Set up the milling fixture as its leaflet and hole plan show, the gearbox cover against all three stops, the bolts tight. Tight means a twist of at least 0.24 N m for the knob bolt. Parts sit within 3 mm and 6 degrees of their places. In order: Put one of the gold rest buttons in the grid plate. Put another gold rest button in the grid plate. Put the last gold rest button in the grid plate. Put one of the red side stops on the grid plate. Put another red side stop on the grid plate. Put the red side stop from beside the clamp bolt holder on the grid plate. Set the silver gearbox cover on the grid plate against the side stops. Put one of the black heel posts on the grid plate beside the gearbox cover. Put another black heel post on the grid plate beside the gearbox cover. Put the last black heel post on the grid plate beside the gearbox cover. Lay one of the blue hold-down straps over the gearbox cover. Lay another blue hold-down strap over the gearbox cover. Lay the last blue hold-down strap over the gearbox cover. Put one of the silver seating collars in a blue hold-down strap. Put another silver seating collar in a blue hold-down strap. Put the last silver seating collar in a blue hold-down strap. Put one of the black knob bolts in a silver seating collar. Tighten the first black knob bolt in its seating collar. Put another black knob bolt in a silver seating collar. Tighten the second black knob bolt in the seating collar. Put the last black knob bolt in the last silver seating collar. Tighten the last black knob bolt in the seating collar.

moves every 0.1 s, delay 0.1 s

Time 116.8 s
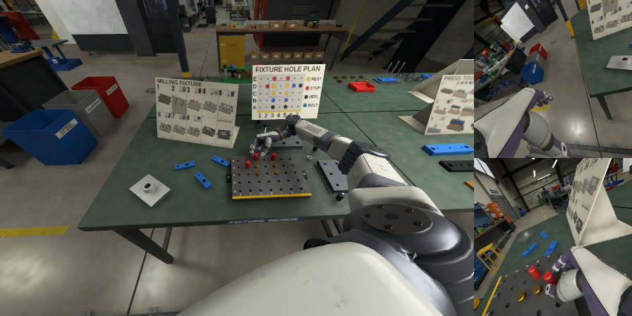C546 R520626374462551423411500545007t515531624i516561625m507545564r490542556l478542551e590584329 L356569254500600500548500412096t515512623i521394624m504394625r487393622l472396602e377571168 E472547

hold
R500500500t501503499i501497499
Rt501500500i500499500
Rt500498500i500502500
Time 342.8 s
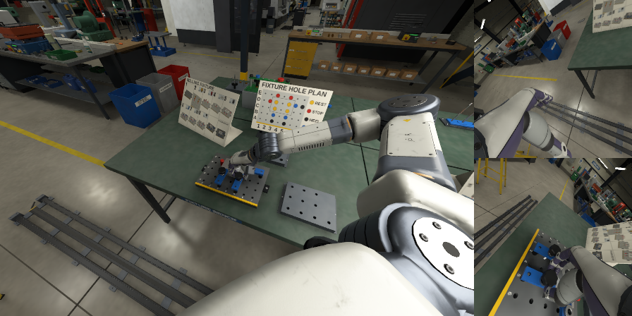C546 R501634353501600499416501554027t513525624i524568625m506566625r490543556l478541551e597552331 L356570254500600500548500412096t515512623i521394624m504394625r487393622l472396602e377572168 E472547

R497500498500554500500t506521494m500492497
R497500498500560500500t506523493i498487497m500491497e458515524
R497500498500561500500t506524492i498487496
R496500499501562499500e441515525
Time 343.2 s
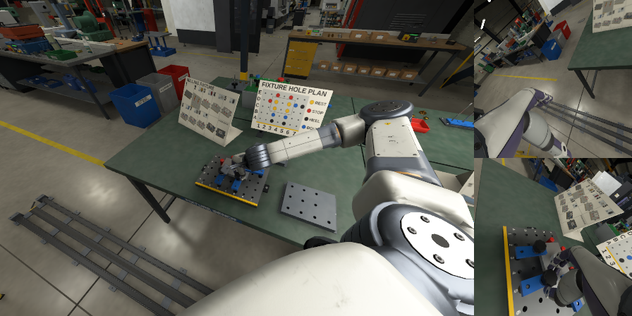C546 R501634353499600499467501594027t514525624i523568625m506566625r490543556l478541551e589557337 L356569254500600500548500412096t515512623i521394624m504394625r487393622l472396602e376571168 E472547

R496500499500562499500e442516520
R496499500500562499500t507525492e445517515
R497499500500561499500t507526491i498486496m500490496e453515510
R497499500500545499500
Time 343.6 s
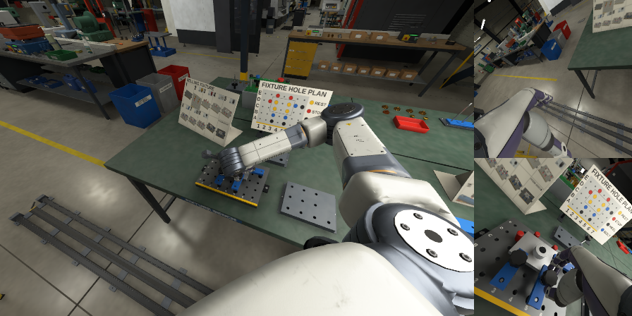C546 R502634353499600499546501589027t513525624i523568625m506566625r490543556l478541551e569563344 L356570254500600500548500412096t515512623i521394624m504394625r487393622l472396602e377572169 E472547

R497499500500524499500
hold
Rt507525492
hold
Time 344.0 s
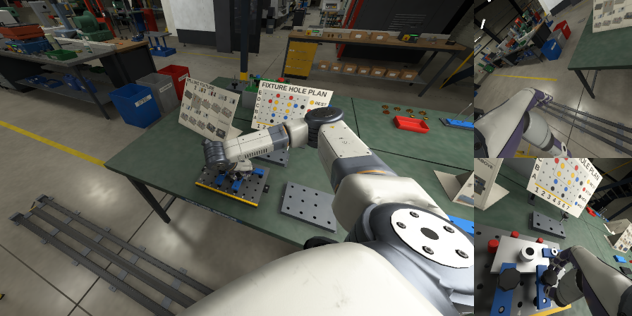C546 R501634353500600500578500563027t514526624i523569625m506566625r490543556l478541551e561566345 L356569254500600500548500412096t515512623i521394624m504394625r487393622l472396602e377572168 E472547

Rt504516496i499490498m500494498
R497500502t500504499i500498499m500499499
R497500502500493500500t499499500i500501500m500502500
R497501502500472501500t500497500i500503500m500504500e514489499
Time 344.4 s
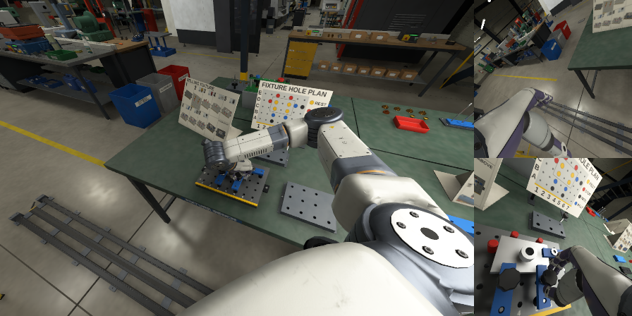C546 R501634353500600500578500563028t514525624i524569626m506567625r490543556l478541551e561566345 L356569254500600500548500412096t515512623i521394624m504394625r487393622l472396602e377572168 E472547

R498500501500451501500t501494500i500506500m500507500r500499501l500500501
R500500500500439500500t501492500i500508500m500508500r500498503l500499503e542479492
R501499499501438500500t501494500i500504500r500499503
R501499499501437500500t501497500m500503500r500498506l501498506e554483481
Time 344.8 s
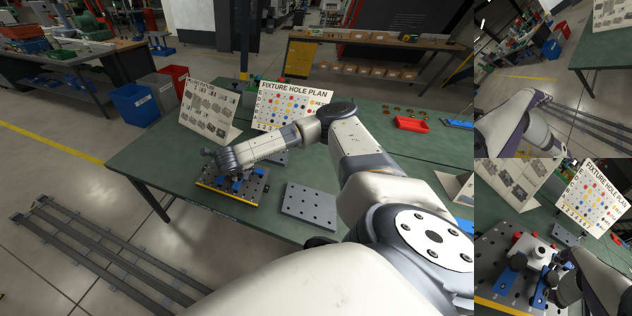C546 R501634353500600499537501593040t514520624i524575626m506574625r490542557l478541552e570561344 L356570254500600500548500412096t515512623i521394624m504394625r487393622l472396602e377572168 E472547

R500500499500437501500r500500504l500500504
R500500499500437501500m500499500r500500504l500500503e551483475
R500500500500439501500r500500502l500500502
R500499500500447501500r500500502
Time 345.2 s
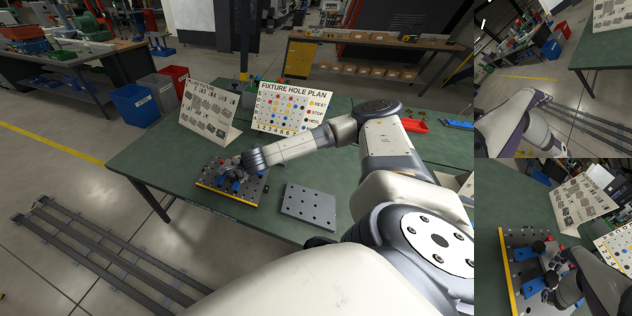C546 R501635353501600499448501585045t515517624i524576626m506577625r490541563l478540557e593554334 L356570254500600500548500412096t515512623i521394624m504394625r487393622l472396602e377572168 E472547

R500499501500455501500r500500502e511480492 Le500500500
R500500500500461501500r500500502l501500501
R499499501500467501500
R499500501500472501500r500499501
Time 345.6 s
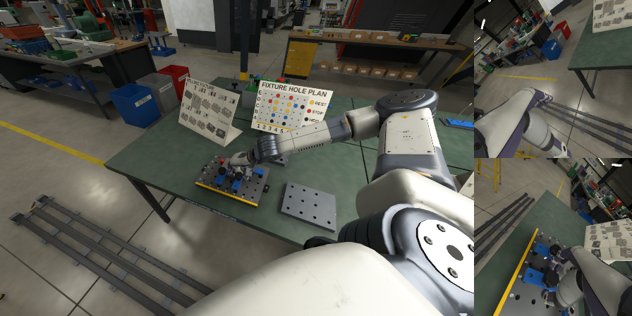C546 R501634353501600500409501542045t515517624i524576626m506577625r490541565l479540559e595546333 L356570254500600500548500412096t515512623i521394624m504394625r487393622l472396602e377572168 E472547

R500500502500475500500e490487505
R501500501500476500500e497502502
R500500500500476500500e503515500
R500500499500471500500e504527500
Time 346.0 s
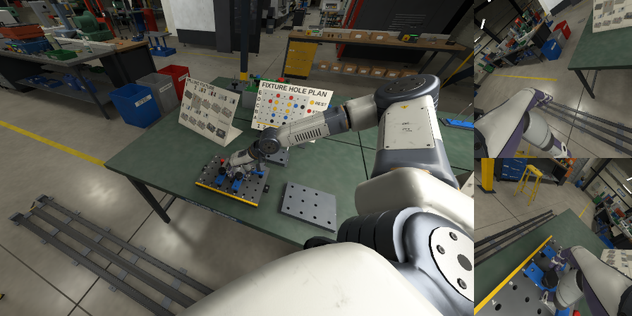C546 R501634353501600500401501510045t515517624i524576626m506577625r490540566l479540559e593545334 L356570254500600500548500412096t515512623i521394624m504394625r487393622l472396602e377572169 E472547

R500500500500465500500e499532502 Le500499500
R500500500500459500500e492531505
R500500500500452500500
R499500500500444500500
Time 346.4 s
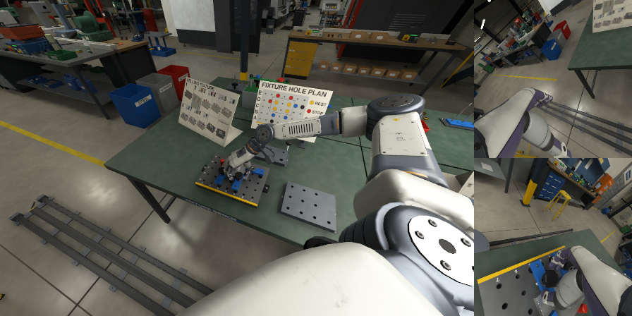C546 R501634353501600500404501472045t515517624i524576626m506576625r490540566l479540559e592554335 L356569254500600500548500412096t515512623i521394624m504394625r487393622l472396602e377572168 E472547

R499500500499439500500e454509522
R499500500499437500500
R499500500500437500500e446503519
R500500500501437499500
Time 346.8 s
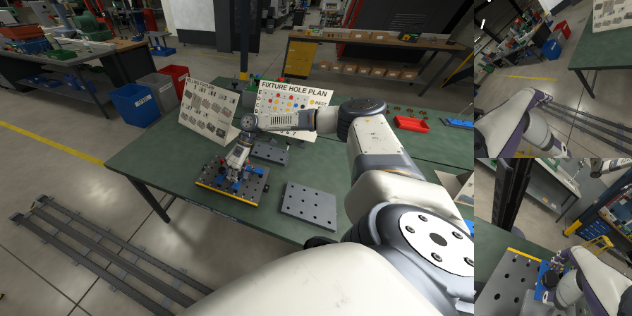C546 R501634353500600500451500413045t515517624i524576626m506577625r490540566l479540559e577558342 L356569254500600500548500412096t515512623i521394624m504394625r487393622l472396602e377571168 E472547

R500500500501437499500e450495512
R501501500501436499500e451490510
R500500501501436499500
R500500501501437499500e465490504
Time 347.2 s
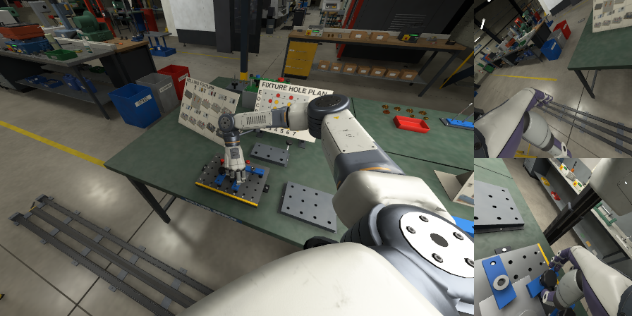C546 R501634353499600500530500405045t515517624i524576626m506577625r490540566l479540559e559557346 L356569254500600500548500412096t515512623i521394624m504394625r487393622l472396602e377571168 E472547

R500500501501454499500
R501500501501476499500
hold
R501500502501499499500
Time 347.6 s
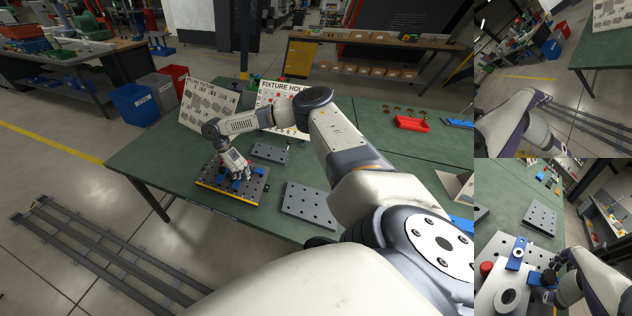C546 R501633353499600499580500440045t515517624i524576626m506577625r490540566l479540559e550554347 L356568254500600500548500412096t515512623i521394624m504394625r487393622l472396602e377571169 E472547

hold
Rt500508500i500491500m500492500
Rt500505500i500497500m500498500
Rt500500501i500498500
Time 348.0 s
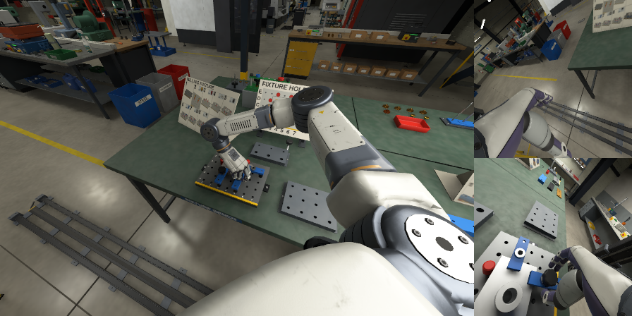C546 R501633353500600500581500441042t515518624i524575626m506575625r490540566l479540559e550554347 L356568254500600500548500412096t515512623i521394624m504394625r487393622l472396602e377571168 E472547

Rt500503501i500498500m500495500
Rt500503500i500499500m500495500
Rt500506500
Rt500504499i500497499
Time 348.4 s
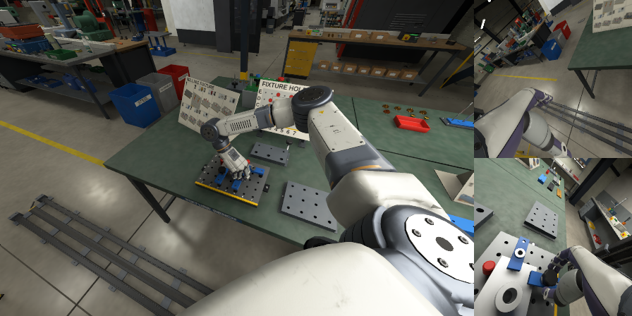C546 R501633353500600500581500441033t515522625i524571626m506570625r490540566l479540559e550554347 L356568254500600500548500412096t515512623i521394624m504394625r487393622l472396602e376571168 E472547

Rt501515496i499491498m500493497r500500498l500500499
Rt502522493i499488497m500489496r500500497l500500497
Rt502524492i498487496m500488495
R500500499500507500500t502525492i498486497m500488496r500500497
R500500499500527500500i498486496m500487495r500500497l501501498
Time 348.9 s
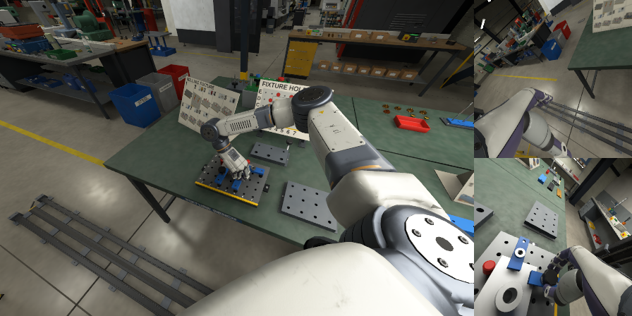C546 R501633353500600500581500441027t516526624i524569625m506568625r490540564l479540557e550554347 L356568254500600500548500412096t515512623i521394624m504394625r487393622l472396602e377571168 E472547

R500500500500547500500t502526491i498485496l501501498e521506498
R501500500500559500500t503529490i498484496m499486495r500500497l501501498
R500500499500562500500t503531488i498484495m499485494l500500498e537503495
R500500499500562501500t503532487i498483495r500501497l500500498
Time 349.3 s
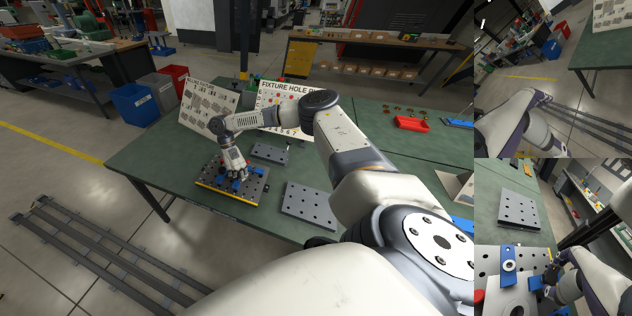C546 R501633353500600501542500409027t515526624i524569625m506568625r490540561l479541555e556556346 L356569254500600500548500412096t515512623i521394624m504394625r487393622l472396602e377571168 E472547

R500500499500562501500i498484495l500500498
R500500499500562501500t503530489i498485496m500487495r500501498l500501498e551500486
R500500499500561500500
R500500498500561500500t504527491i497487497m500488496r499501499
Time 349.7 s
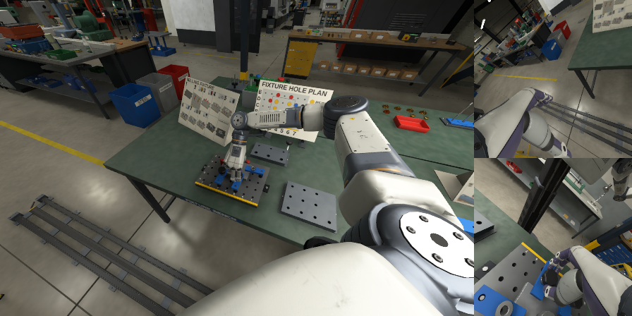C546 R501633353501600500462501407027t515526624i525568625m506567625r490541558l479541552e573557343 L356569254500600500548500412096t515512623i521394624m504394625r487393622l472396602e376571168 E472547

R500500498500560501500t504525492i497489497m500490496e547491478
R499500498501555501500t504523493i498490497m500491497r500501499
R499500499501549501500t504520494i499491497m500492497r500501499e526483485 Le500499500
R499500499501542500500
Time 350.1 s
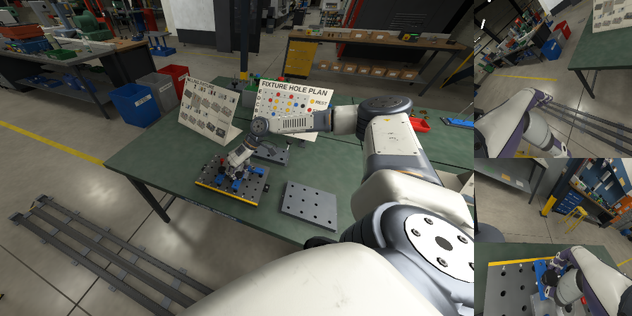C546 R501633353501600500408501460027t514526624i524568625m506567625r490542557l478542551e590554336 L356568254500600500548500412096t515512623i521394624m504394625r487393622l472396602e376571168 E472547

R499500498500535500500i498492498r500501499
R499500498501530500500t504525492i498489497m499490496e503482497
R499500498501528500500t505530489i498487496m499488495
R499500498501528500500t505532488i498485496m499487495
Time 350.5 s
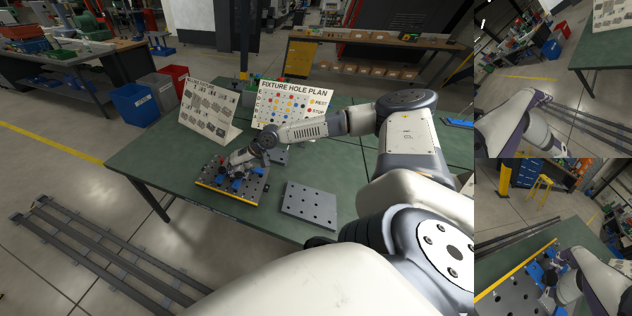C546 R501633353501600499400501509027t515525624i524568625m506567625r490543556l478542551e595548333 L356568254500600500548500412096t515512623i521394624m504394625r487393622l472396602e376571168 E472547

R498500498500529500500t505532488
R498500498500532500500
R498500499501534500500
R498500499501539500500t507529490i498487496m500488496
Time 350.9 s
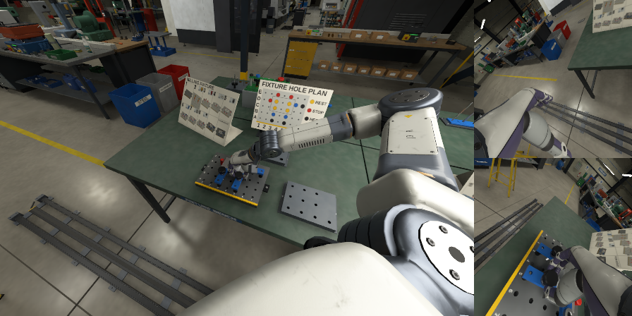C546 R501633353501600498411501546027t513526624i524567625m505567624r490543556l478542551e596549332 L356569254500600500548500412096t515512623i521394624m504394625r487393622l472396602e376571168 E472547

R498500499501546499500t506527491i498488496m500489496e483513512
R498500499501555499500t506525492i498489497m501490497
R498500499501559499500t506524493e455512525
R498500499501561499500m500491497
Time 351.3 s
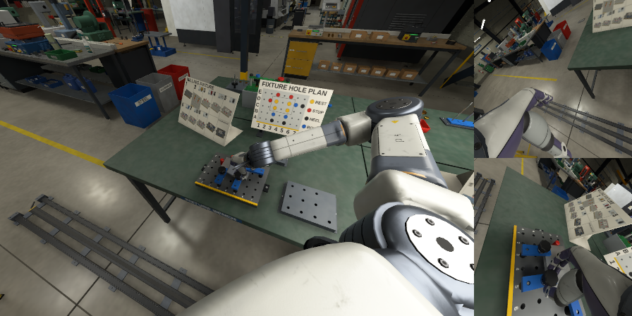C546 R501633353500600498452501588027t514526624i524568625m505567625r490543556l478542551e591555335 L356568254500600500548500412096t515512623i521394624m504394625r487393622l472396602e376571168 E472547

R498500500501562499500e442513524
R497500500501561499500t505523493i499489497
R498500500501562499500e446516514
R498500500500554499500t505525492i499488497m501490497
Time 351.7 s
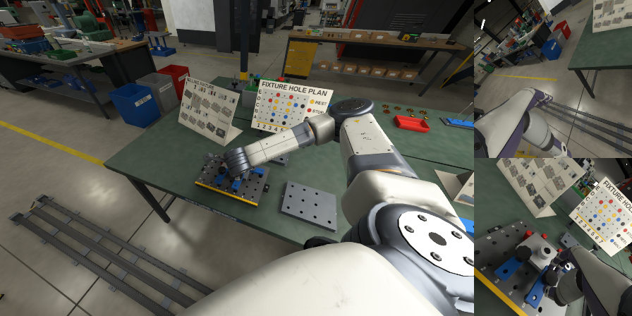C546 R501633353499600499530501595027t515526624i523568625m505567625r490543556l478542551e573560343 L356568254500600500548500412096t515512623i521394624m504394625r487393622l472396602e376571169 E472547

R498499500500533498500t505526491i498487496m501489496
Rt505527491i498486496
R498499501500502499500
hold
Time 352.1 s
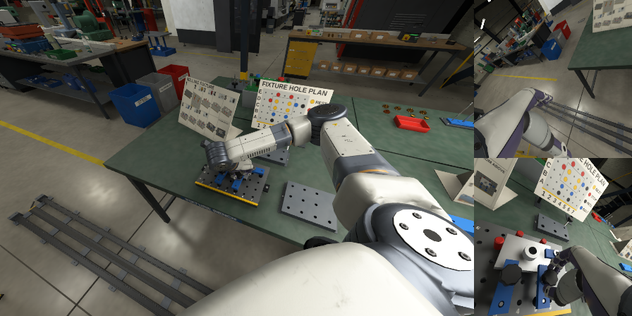C546 R501633353500600500572500569027t515526624i524568625m506568625r490543556l478542551e562564345 L356568254500600500548500412096t515512623i521394624m504394625r487393622l472396602e376571168 E472547

Rt504526491
Rt504522493i498489497m499490496
R498500501t502510498i499495499m500496499
R498501501501498500500t500499500i500501500m500501500
R498501501500481500500t500497500i500503500m501503500
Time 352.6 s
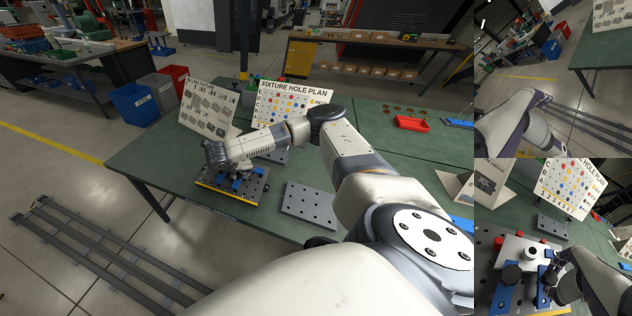C546 R501633353500600500572500569029t515525624i524569625m506569625r490543556l478542551e562564345 L356568254500600500548500412096t515512623i521394624m504394625r487393622l472396602e376571169 E472547

R499501501500460500500t500495500i500504500m500504500
R500500501500444500500t500491500i500508500m500507500r500500503l500499501e540482492
R501499500500439500500t500493500i500505500m500507500r500499504l500498505
R500499499500439500500t500496500m500504500r500498507l500499504
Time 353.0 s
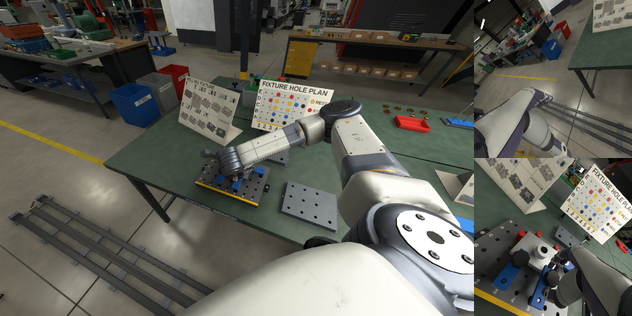C546 R501633353500600499528501596041t515519624i524575625m506575625r490543557l478541552e570561344 L356568254500600500548500412096t515512623i521394624m504394625r487393622l472396602e377571168 E472547

R500499499501439501500l500499503e553486477
R500499500501438501500m500499500r500501503l500500502
R501499500500438501500i499500500r500500502
R501500500500445500500r500500502l500500502e528483483 Le499500500
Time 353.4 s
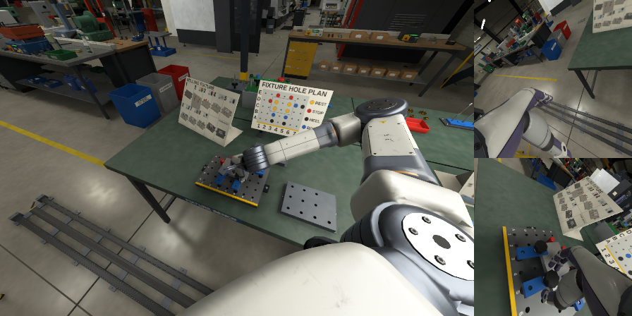C546 R501634353501600499451501587045t515517624i524577625m506577625r490541563l478540556e589556337 L356569254500600500548500412096t515512623i521394624m504394625r487393622l472396602e377572168 E472547

R500500501500454501500r500499503
R499499501500460501500t500501500l500500502e501477498
R500499501500465501500
R500499501501470501500l501499502
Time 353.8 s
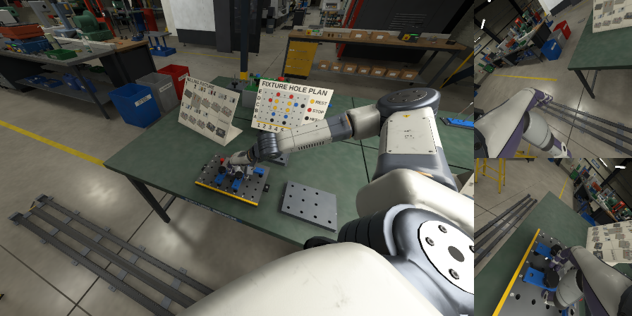C546 R501633353501600499408501539044t515517624i523577625m506577625r490541566l478540559e595546333 L356568254500600500548500412096t515512623i521394624m504394625r487393622l472396602e377571168 E472547

R501500501501474501500e494488503
R500500501500476500500e498501502
R500500501500475500500e500516501
R500501500500470499500e502526501
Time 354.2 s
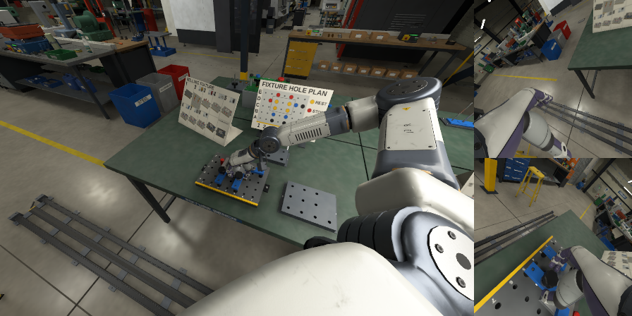C546 R501633353501600500400501507044t515517624i523577625m506577625r490541566l479539560e594545334 L356568254500600500548500412096t515512623i521394624m504394625r487393622l472396602e377571168 E472547

R500500499500464500500e498532502 Le500501500
R500499499499458500500e490531506
R500500499499451501500
R500500500500445500500
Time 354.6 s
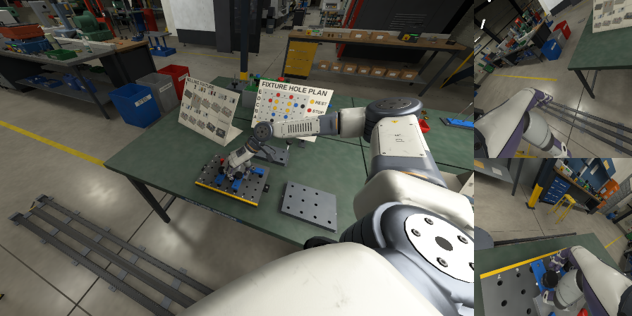C546 R501633353501600500407501464044t515517624i523577625m506577625r490541566l479539560e593554335 L356569254500600500548500412096t515512623i521394624m504394625r487393622l472396602e376571168 E472547

R499501500500441500500e455508522
R499500500500439500500
R499500501500438500500e446502520
R500500501500438499500
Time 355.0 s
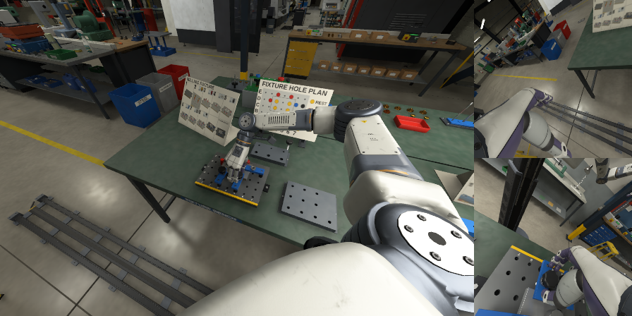C546 R501633353500600500458500409044t515517624i523577625m506577625r490541566l479539560e578559341 L356568254500600500548500412096t515512623i521394624m504394625r487393622l472396602e377571168 E472547

R500500501501439499500e449494513
R500500500501439499500e452489510
R500500501501439499500
R500500501501439499500
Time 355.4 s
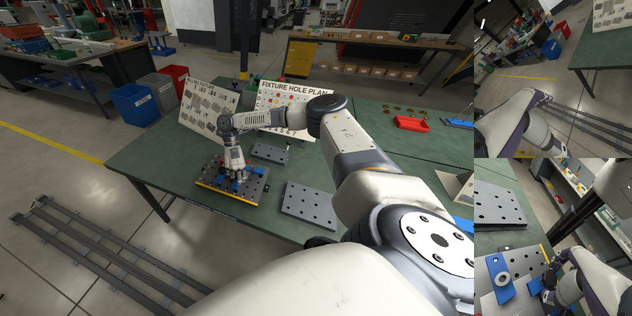C546 R501634353499600500536500407044t515517624i523577625m506577625r490541566l479539560e560558346 L356569254500600500548500412096t515512623i521394624m504394625r487393622l472396602e377571168 E472547

R501500501501457499500
R501499501502478499500
R501500502
hold
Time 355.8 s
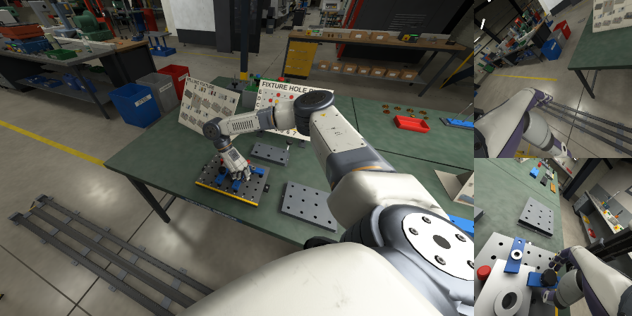C546 R501633353499600500575500434044t515517624i523577625m506577625r490541566l479539560e552556347 L356569254500600500548500412096t515512623i521394624m504394625r487393622l472396602e377571168 E472547

hold
Rt500509500i500491500m500490500
Rt500506499i500497499m500497499l500500499
Rt500501500i500498500m500498500l500501500
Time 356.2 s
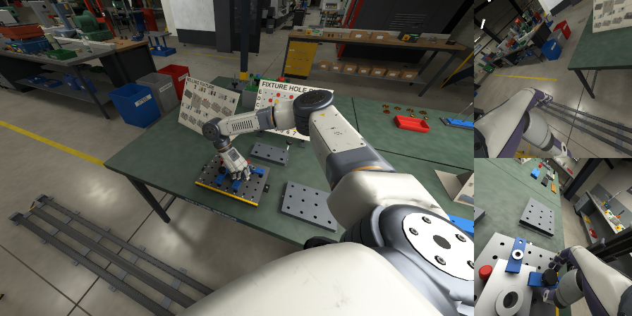C546 R501633353500600501575501434036t515521624i523573625m506572626r490541566l479539560e551556347 L356569254500600500548500412096t515512623i521394624m504394625r487393622l472396602e377571168 E472547

Rt500503500i500495500m500495500
Rt500502501i500497501m500496501
Rt500504500i500495500m500495500
Rt500505499i500497499m500497499
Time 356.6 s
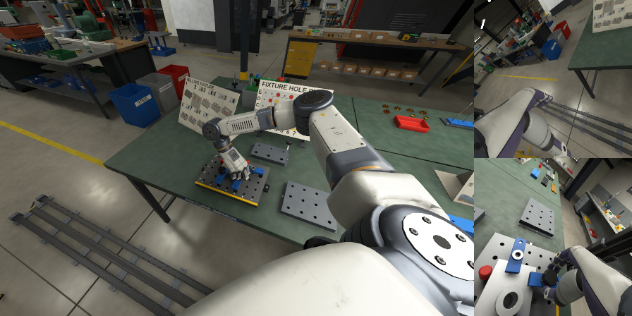C546 R501633353500600501575501434031t515523625i524570626m506569626r490541566l479540560e551556347 L356569254500600500548500412096t515512623i521394624m504394625r487393622l472396602e377571168 E472547

Rt501519495i499490497m500491496r500500498l500500498
Rt503531489i498484495m499485493r500500497
Rt504535486i498482494m499483492l501500497
R500500500500508500500i498481494m499482493r500500497e502498500
R500499500500529500500r500500497l501501498
R500499500500549500500l500500498e522504498
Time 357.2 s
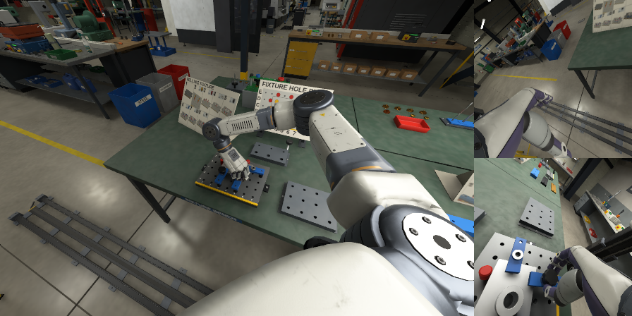C546 R501633353500600501574501432027t515526624i524569625m506567625r490541563l479540557e551556347 L356568254500600500548500412096t515512623i521394624m504394625r487393622l472396602e377571168 E472547

R501500500499560500500t503532488i497482495m500484494r500500497l500500498
R501500499500562501500t503529490i497484496m500486495l500500498e540503494
R500500499500563501500t503525491i497486496m500488495r500500497l500501498
R500500499500563501500t503522493i498489497m500490496l500501498e551500487
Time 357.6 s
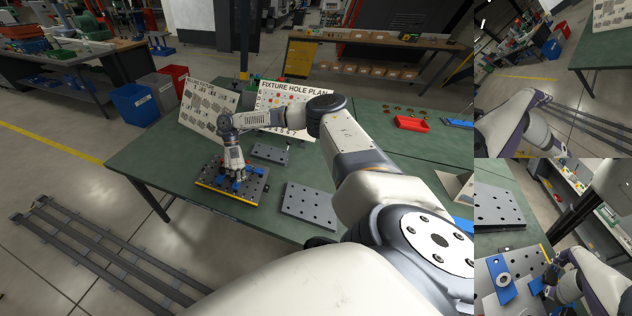C546 R501634353501600501503501400027t514526624i524568625m506567625r491540560l479540554e566558345 L356569254500600500548500412096t515512623i521394624m504394625r487393622l472396602e377571168 E472547

R500500499500562501500t503519494i498490497m500492497r499501498l500501498
R500500499500561500500t503518495i499491498r499501498l500501498e552495480
R500500499500562500500t503521494i498490497m500491497
R500499499500559501500t504526492i498488497m500490496r500501499e542490479
